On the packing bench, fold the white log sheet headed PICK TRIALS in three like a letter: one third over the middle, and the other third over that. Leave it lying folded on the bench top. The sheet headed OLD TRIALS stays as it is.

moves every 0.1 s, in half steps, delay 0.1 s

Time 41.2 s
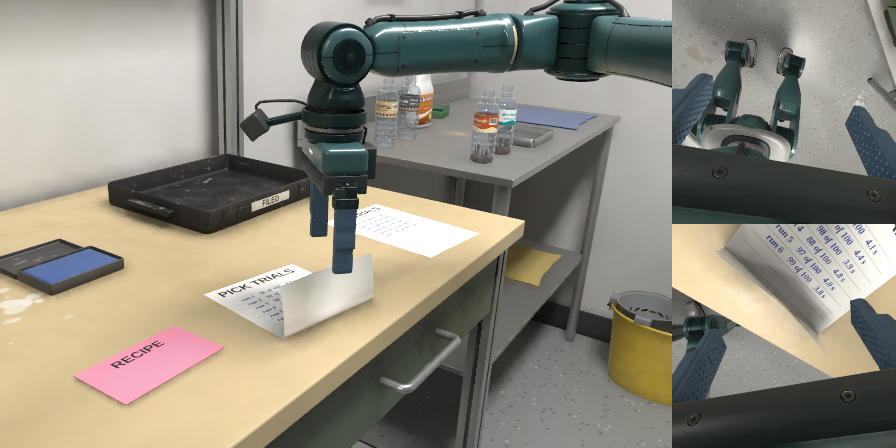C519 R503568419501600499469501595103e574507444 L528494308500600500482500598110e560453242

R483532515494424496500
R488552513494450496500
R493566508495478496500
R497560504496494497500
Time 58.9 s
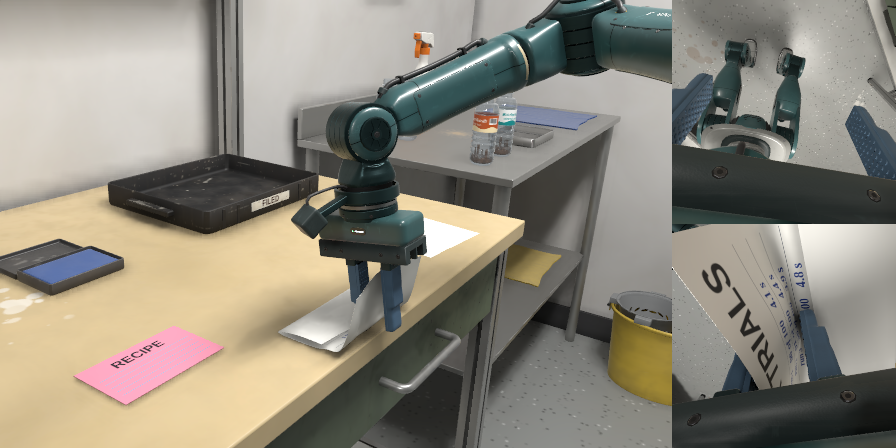C519 R518586411520597486421525556021e573512443 L528494308500600500482500598110e560453242

R497512504483500475500
R498512501486500480495
R500514500491500487500
R502512499495498491500
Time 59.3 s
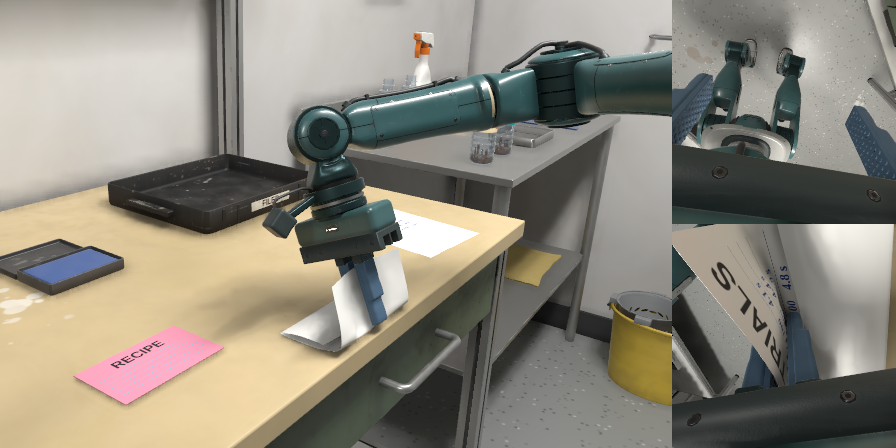C519 R516586412533591476425541552004e570522441 L528494308500600500482500598110e560453242

R502514499497498495500
hold
hold
R498502501500500500500
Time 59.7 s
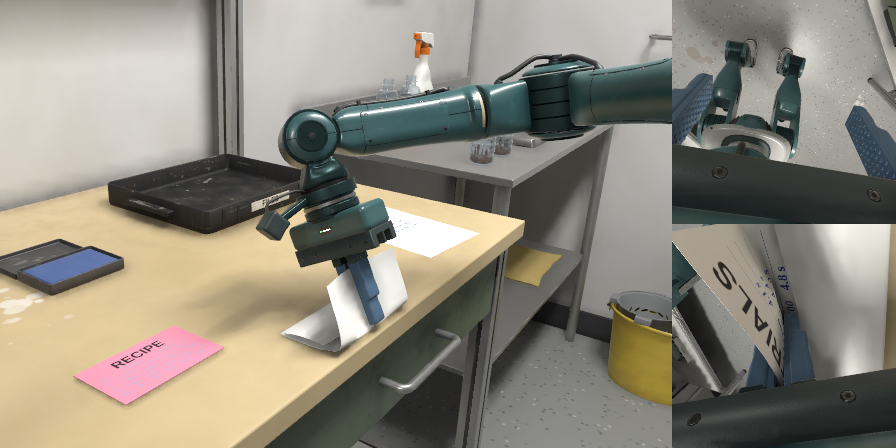C519 R516586412537589474427545551003e569525440 L528494308500600500482500598110e560453242

hold
hold
hold
hold
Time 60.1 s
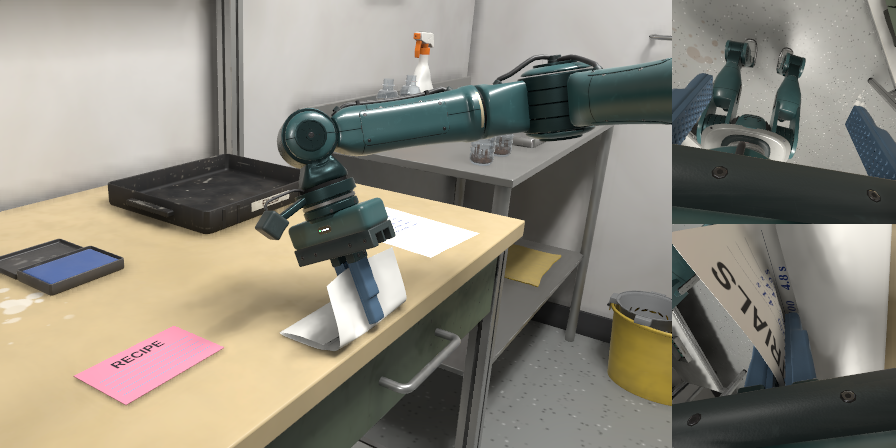C519 R516586412537589474427545551004e569525440 L528494308500600500482500598110e560453242

R505506497505500506513
R512508494509500513528
R515508490512500519500
R513510491515500521532
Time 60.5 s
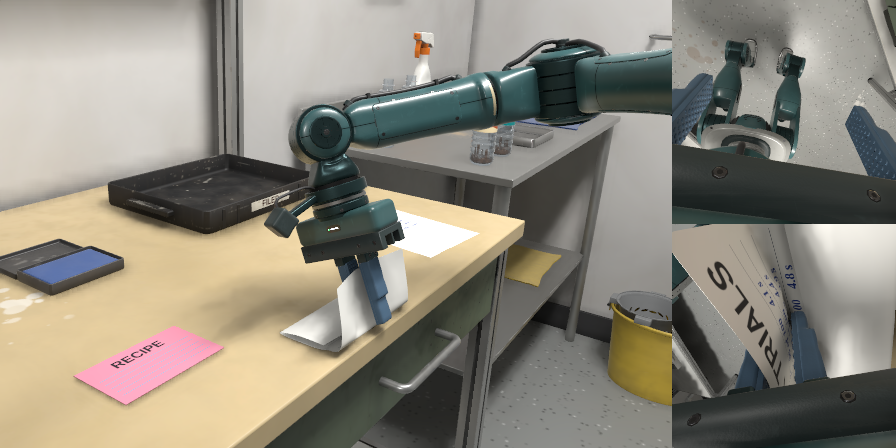C519 R517585411531593478424538553018e571520442 L528494308500600500482500598110e560453242

R512512492519500524500
R512514492517498525526
R513516491515498521500
R512512494512500519512
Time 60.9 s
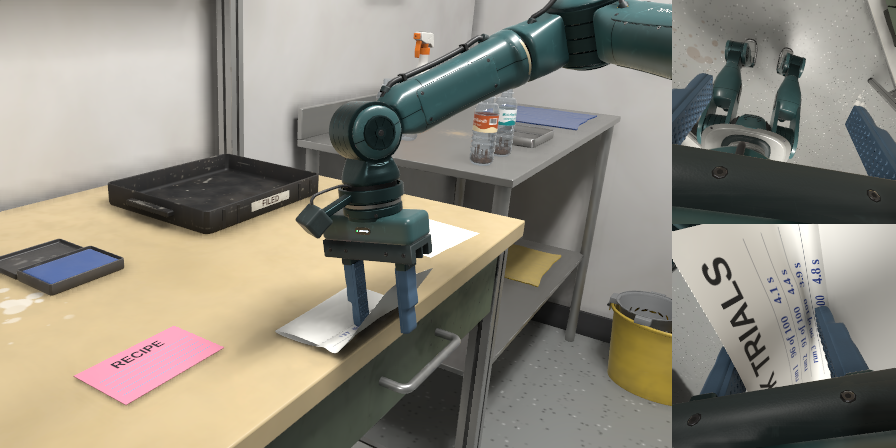C519 R520586409513599491419516556055e575504444 L528494308500600500482500598110e560453242

R509496495505500511500
R502476499501500502514
R490470503
R483480511499500498520
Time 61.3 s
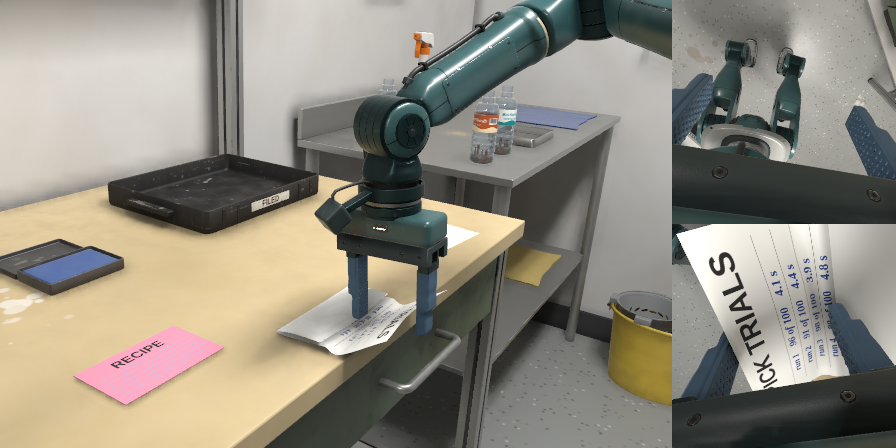C519 R521583408507600495418508557075e577495443 L528494308500600500482500598110e560453242

R479492515
R473498518500500500520
R473506518
R478510518
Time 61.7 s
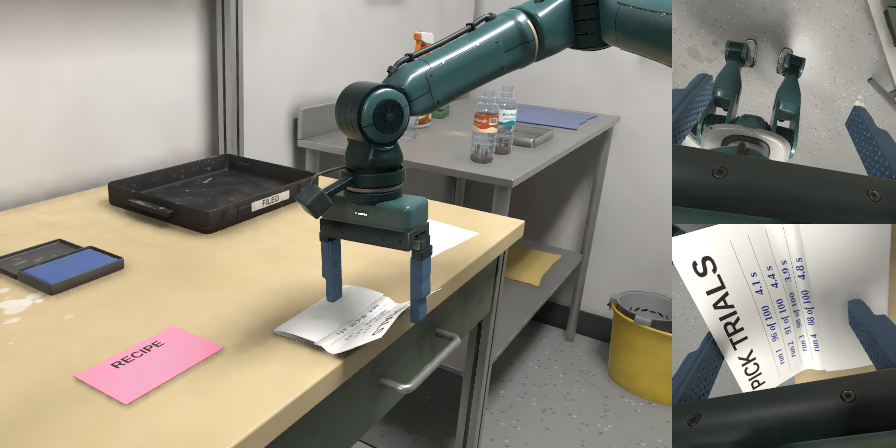C519 R515582412507600495418509557105e576500444 L528494308500600500482500598110e560453242

R488508511
hold
R498500501500500500500
R500500500
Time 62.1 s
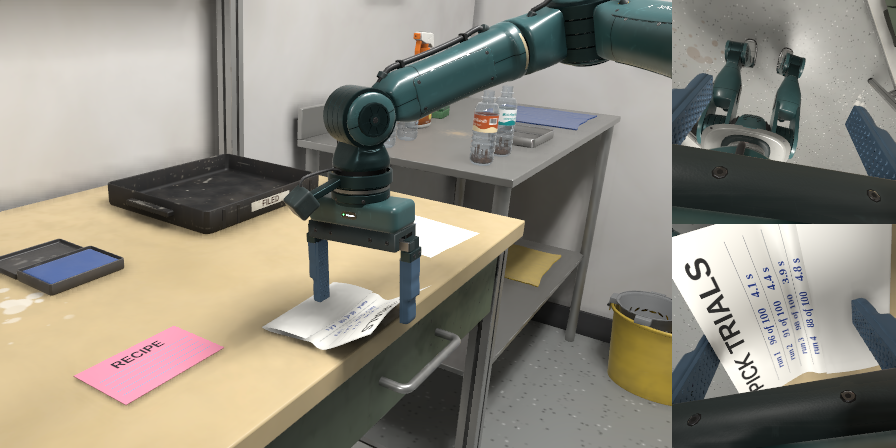C519 R514583414507600495418509557104e575502444 L528494308500600500482500598110e560453242

hold
R500502500501500502505
R500512504509496513500
R499522507517492525500
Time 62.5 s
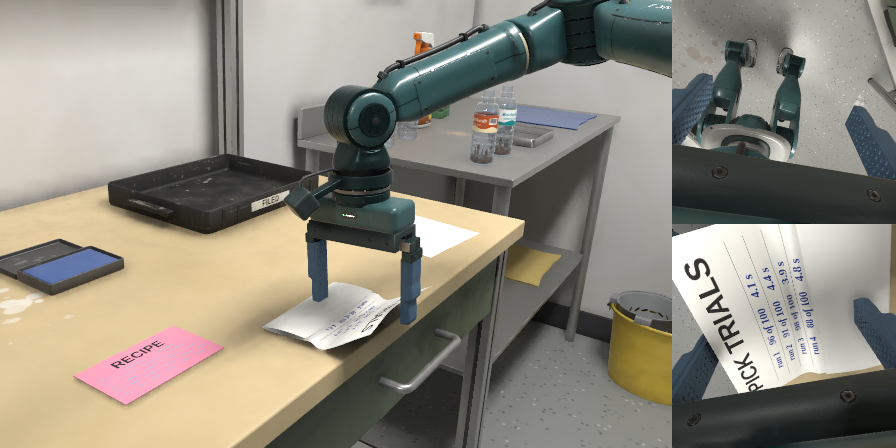C519 R514584414503600498417504556109e576500444 L528494308500600500482500598110e560453242

R494526510519494528500
R490526507517498525500
R492526506510500515500
R495522503504500507495
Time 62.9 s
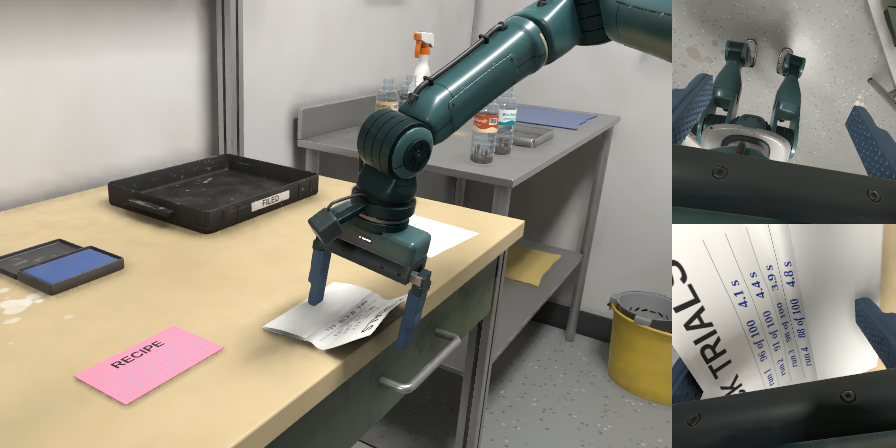C519 R513589415487599509417484553109e576496443 L528494308500600500482500598110e560453242

R497512504499500498500
R499506503495500489492
R499502503488500481500
R501498502482502473500
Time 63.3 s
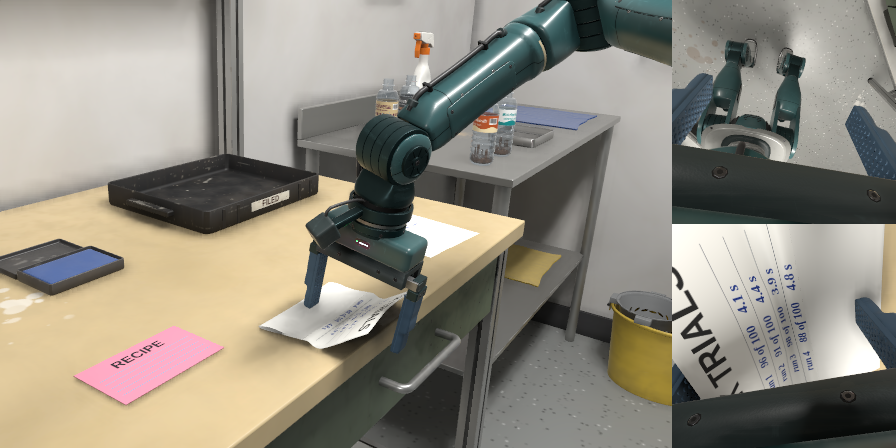C519 R511589416489599507416487554103e576499443 L528494308500600500482500598110e560453242

R504494500478502466496
R504492500476500463495
R503492501476500461500
R504494503473500460495
